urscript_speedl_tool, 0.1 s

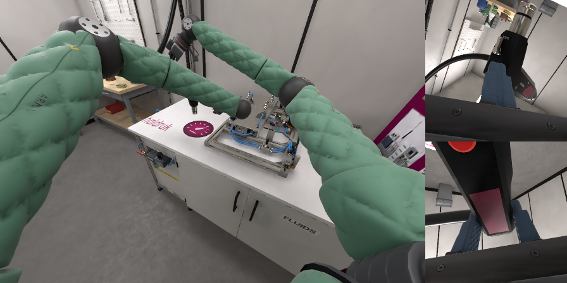R -231 148 759, -70 71 -1, 12 10 -99, 40. L -12 306 728, -66 12 74, -71 21 -67, 0. Camera 600, 0 63 78, 100 0 0

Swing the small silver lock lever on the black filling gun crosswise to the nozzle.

speedl(in_tool([-0.001, 0.001, 0.000, -0.05, -0.01, -0.01]), a=5) # right
rq_move(184) # right
speedl(in_tool([-0.002, -0.025, 0.003, 0.00, -0.06, -0.04]), a=5) # left
rq_move(254) # left
